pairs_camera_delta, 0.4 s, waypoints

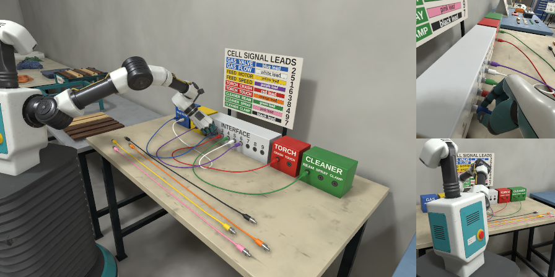R 23 -29 1328, 38 66 65, 62 34 -71, 1, tips 14 36 123, 16 58 125, 6 45 62, -10 43 56, -22 42 51. Base. Camera 587, 1 -91 -42

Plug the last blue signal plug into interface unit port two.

position x=+2 y=-1 z=+4 rotation rx=+0.0 ry=+1.2 rz=+0.5 grip=-1 thumb thumb_x=+9 thumb_y=+31 thumb_z=-14 index index_x=+7 index_y=-32 index_z=-17 middle middle_x=+0 middle_y=+0 middle_z=+1 ring ring_x=+0 ring_y=+0 ring_z=+0 little little_x=+1 little_y=-2 little_z=+1 | base forward=+0 left=+0 turn_left=+0.0
